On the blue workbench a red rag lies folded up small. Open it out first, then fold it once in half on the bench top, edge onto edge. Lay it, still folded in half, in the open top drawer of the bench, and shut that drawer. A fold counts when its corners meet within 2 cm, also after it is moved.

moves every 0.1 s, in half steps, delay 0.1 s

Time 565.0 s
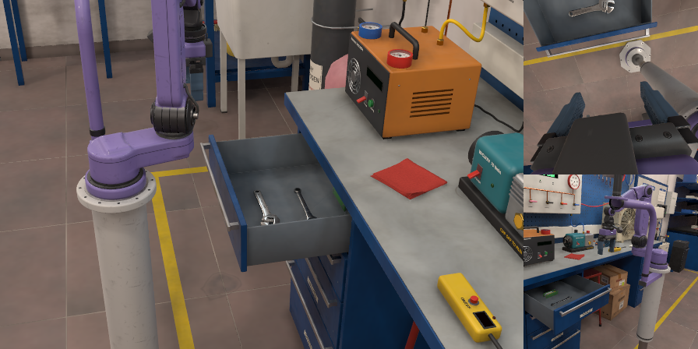C532 R462683636500600500523500403094e458594576

hold
R516502497
R538508493500496500495
R567514487500494500500
R593520482500492500496
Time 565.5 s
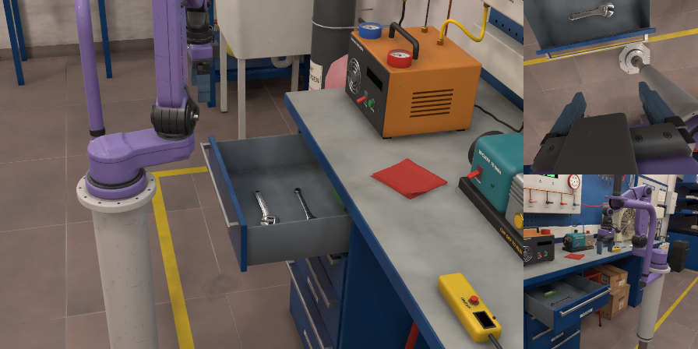C532 R468684635500600500525500403089e458594576

R606522479500492500500
R609522479500492500497
R611522478500490500500
R611522478500490497496
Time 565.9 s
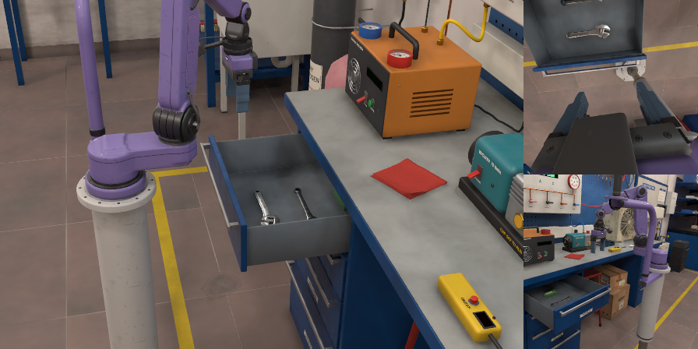C532 R495689630499600500532500405082e468596580

R611522478500490497500
R610522481500490497497
R610522481500492500500
R611522478500492500496
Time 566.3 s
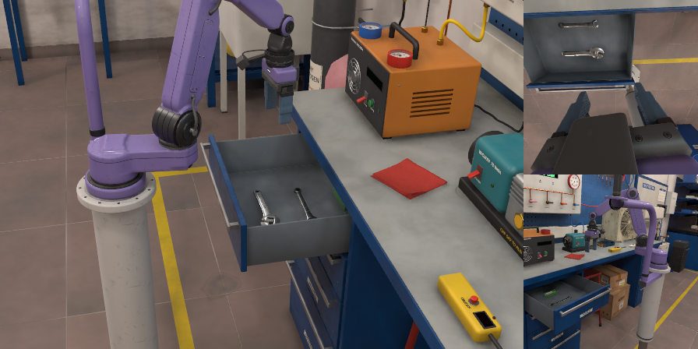C532 R516694625500600500538500408075e477599583

R611522478500490497500
R609522479500490497497
R609524479500490500500
R606528479500490500500
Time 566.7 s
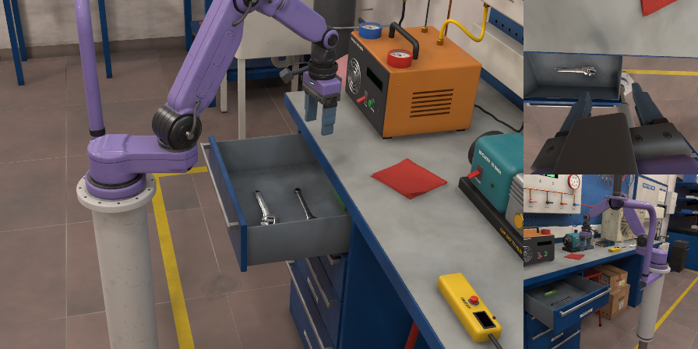C532 R541699620499600500545500411068e492606586

R605534477500490497500
R604538476500490497495
R605538477499490498500
R605538477499490498500
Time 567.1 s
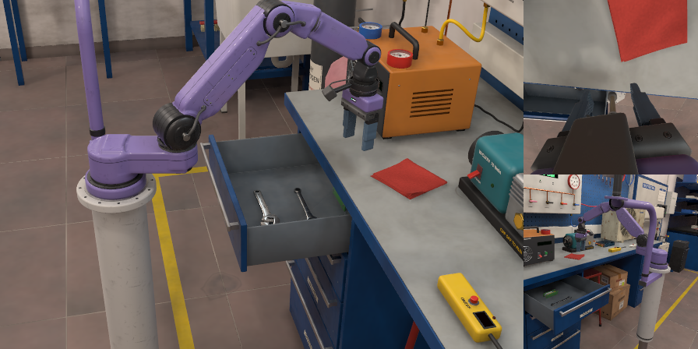C532 R565707615499600500552500414063e509619587

R596536479502490499500
R586532480502490499497
R570524488
R549518491499496498500
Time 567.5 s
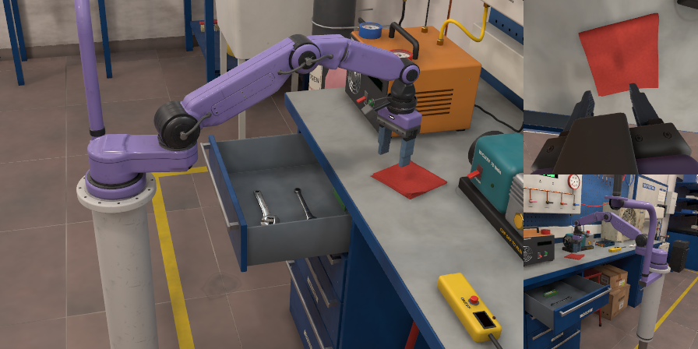C532 R585714610499600500558501418060e523638587

R527510496499496498500
R512504498
hold
hold
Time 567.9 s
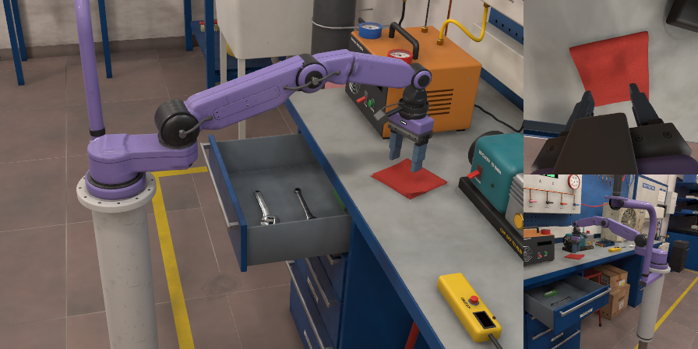C532 R590716609500600500559500420060e527649587

R500500500
R500508500
R500516500
R500526500
R500532500
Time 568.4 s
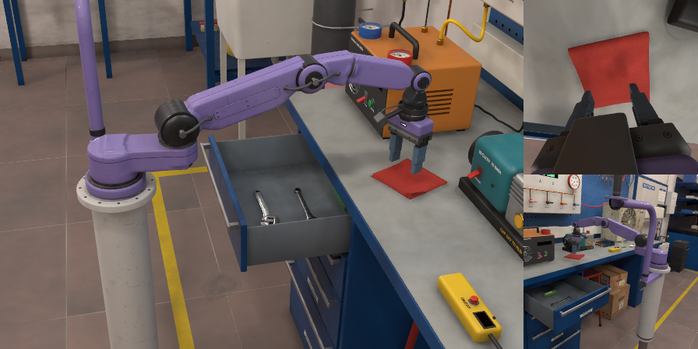C532 R590718609500600500559500419060e527649587

R500528500
R500516500
R500508500
hold
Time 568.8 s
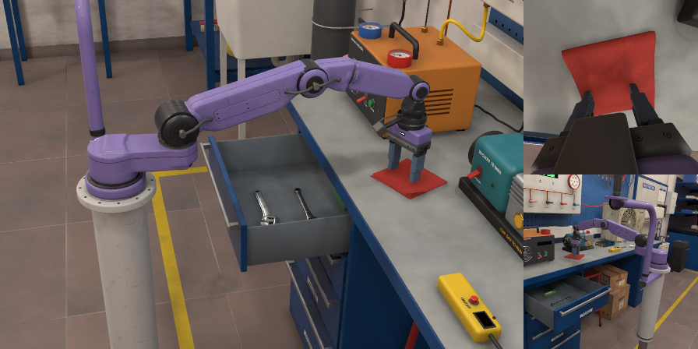C532 R590724609500600500559500419060e528652588

hold
hold
R500502500
R500504500
R500508500
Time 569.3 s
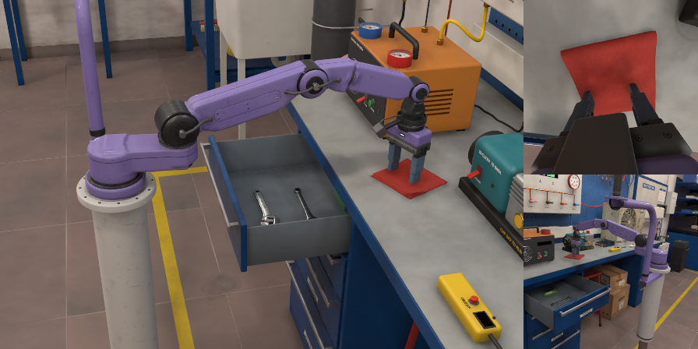C532 R590724609500600500559500419060e528652588

R500510500
R500508500
R500508500
R500510500
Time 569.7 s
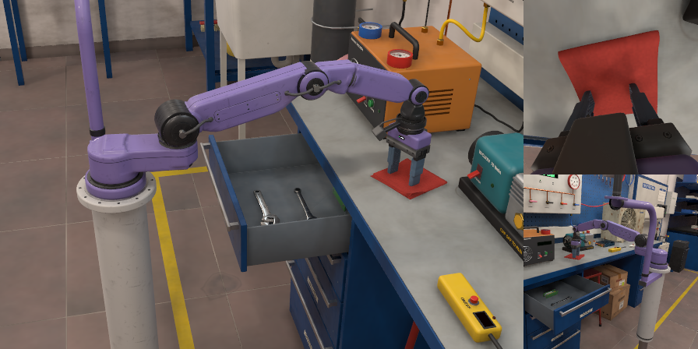C532 R590726609500600500559500419060e528653588

R500510500
R500500500
hold
hold
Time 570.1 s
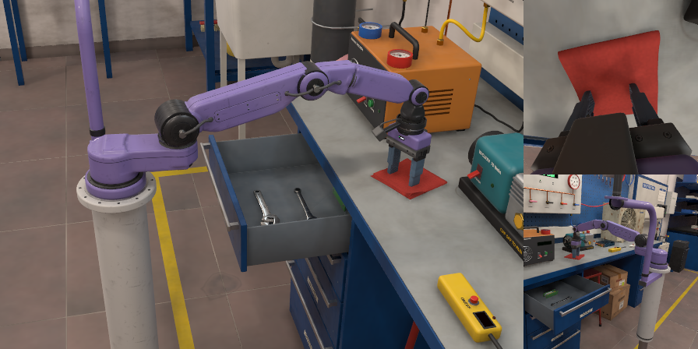C532 R590726609500600500559500420060e528653588

hold
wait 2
R488502504500506500500
R475502510500512500500
R458502518500518500500
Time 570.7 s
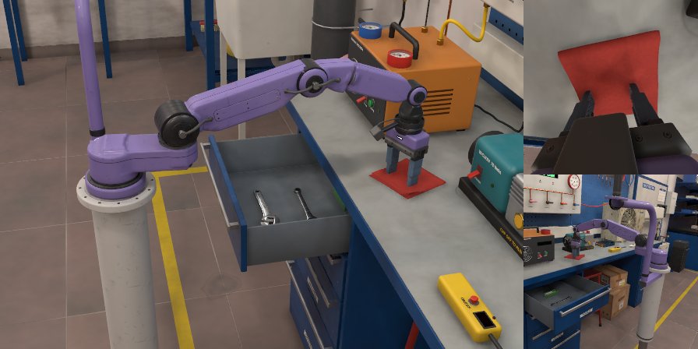C532 R588726609500600500557500418060e528652588

R445502521500524500500
R439502523500526500500
R438502522500528500500
R436502523500528500500
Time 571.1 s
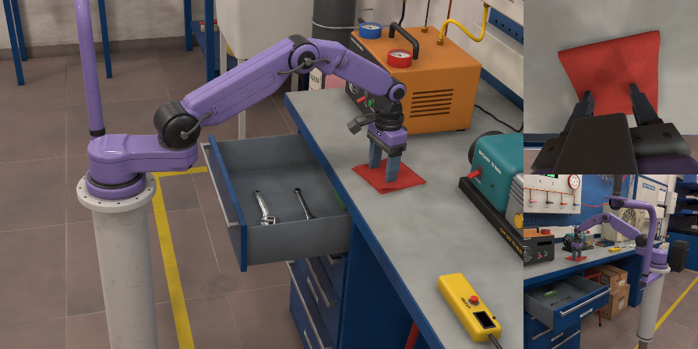C532 R577726614500600500541500409060e522639590

R438502522500528500500
R443502522500524503500
R451502519500520503500
R463502512500516500500
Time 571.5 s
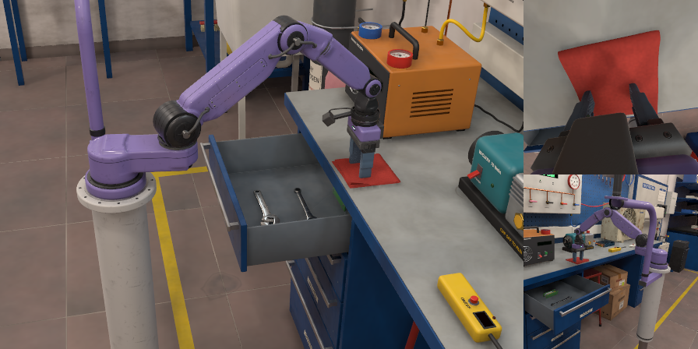C532 R564726619500600500522500402060e516630593

R475502507500510500500
R487502506498506501500
hold
hold
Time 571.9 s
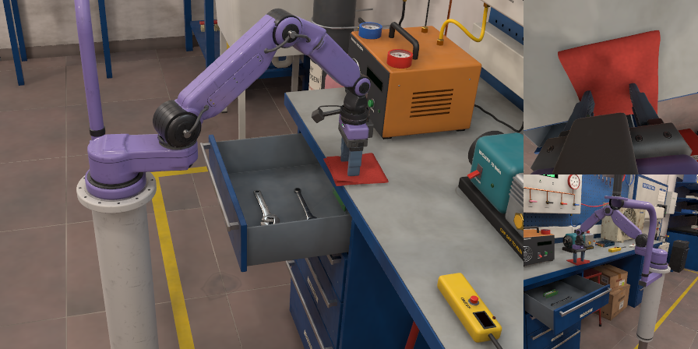C532 R559726621500600500514500401060e513627594

hold
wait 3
R502492499500496500500
R500480497500490500497
R499474493500472500500
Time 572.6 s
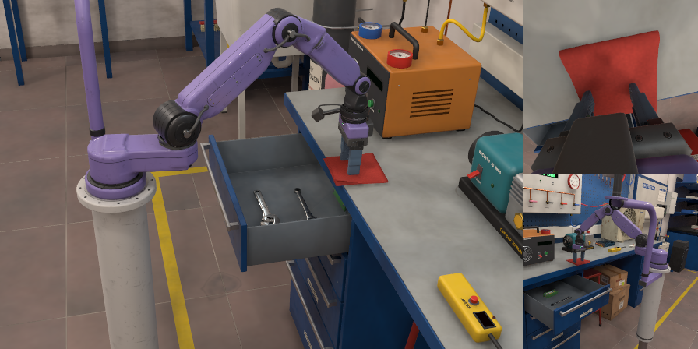C532 R559725621500600500516500401060e513627594

R496474488500452500500
R493482482500434500500
R494492479500422500500
R492496478500416500500
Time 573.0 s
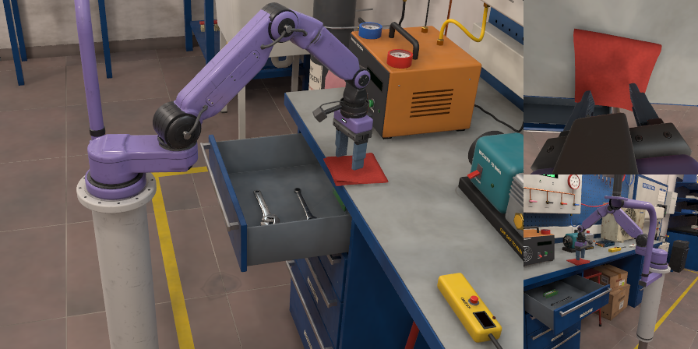C532 R558720618500600500554500416060e511623591

R491494479500414500500
R490494478500412500495
R491496479500412500493
R492496478500414500500
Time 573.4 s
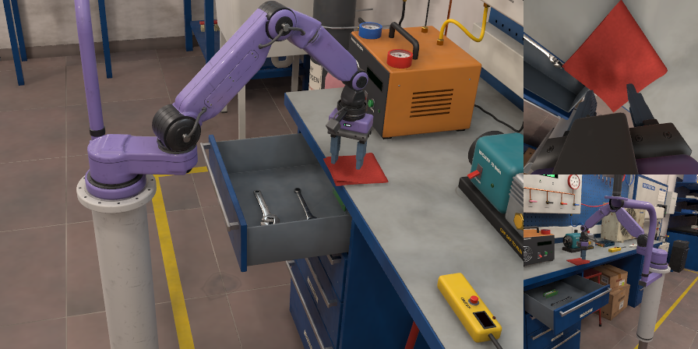C532 R556719613500600501595500468050e510621587

R492494478499414498500
R490494478499412498500
R491496479500414500497
R492496481500424500500
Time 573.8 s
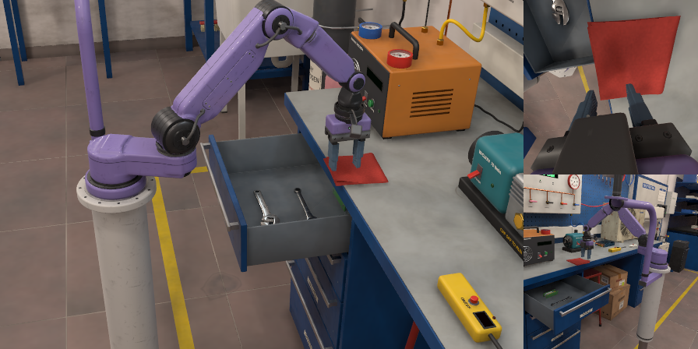C532 R554718608500600500594500533047e508619583

R492496483500434500500
R494498487500448500500
R497498493500464500500
R499498496500482500500
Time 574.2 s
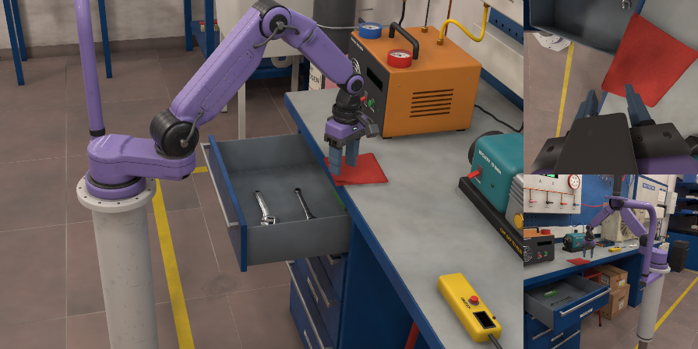C532 R552718604500600500570499572047e507617580

hold
R500500500
hold
R500502500
R500512500
R502524499
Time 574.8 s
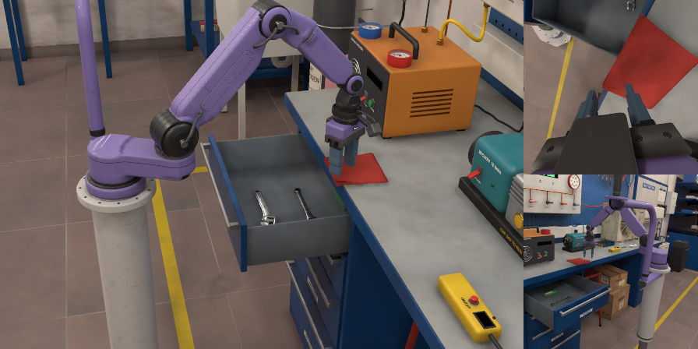C532 R552718604500600500566499575047e507617579

R503532500
R503534500
R500524500
R500512500
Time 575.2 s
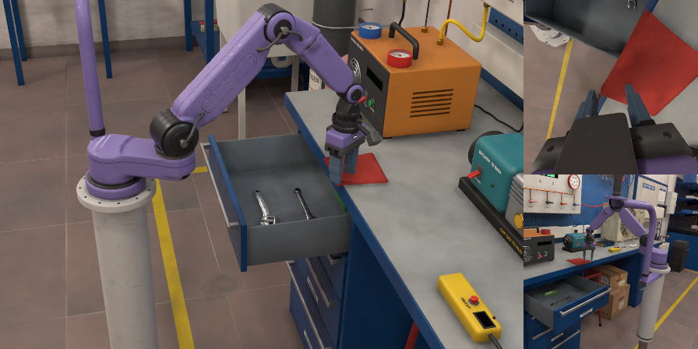C532 R552724604500600500566500575047e509620581

hold
hold
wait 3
R500500500500500500460
R500500500500500500460
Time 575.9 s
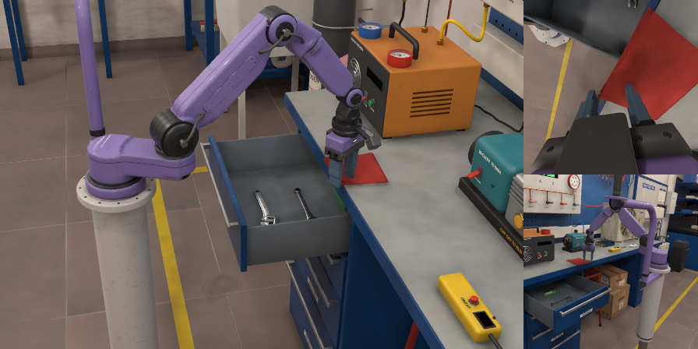C532 R552726604500600500566499575047e510621581

R500500500500500500460
R500500500500500500470
hold
hold
hold
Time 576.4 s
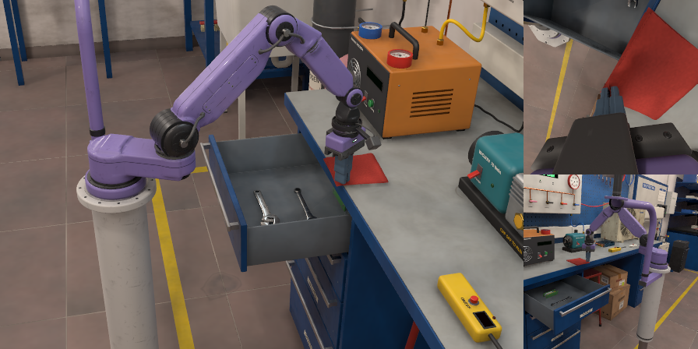C532 R552726604500600500566499575004e510621581

hold
hold
hold
R506492501500504500500
R520480502500512497500
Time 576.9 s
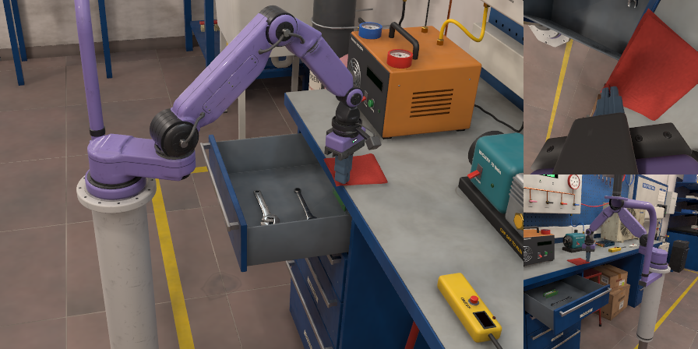C532 R553725604500600500567499574002e510621581

R522478502502512496500
R510488502500506497500
hold
hold
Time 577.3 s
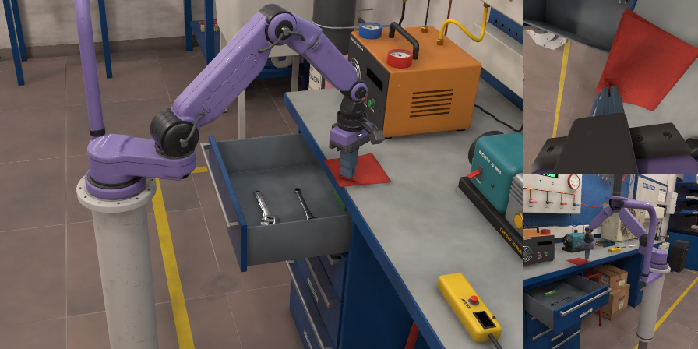C532 R556722604502600501571498570002e510620580

hold
R512488503502508499500
R527472504503516495500
R541458506505524493500
R552450507507532492500
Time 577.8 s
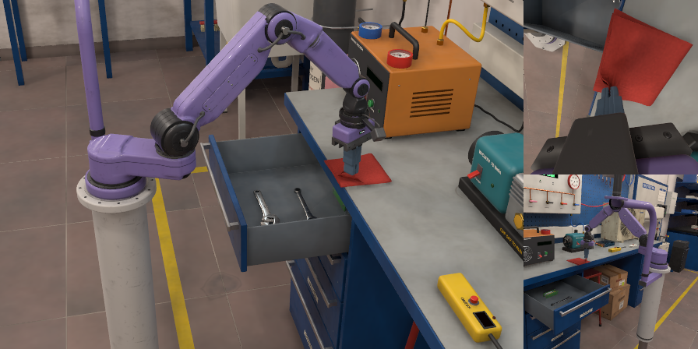C532 R560718605505600502577495564002e509619580

R559450509507536489500
R563456511507538489500
R567464510510542490500
R568476512510542490500
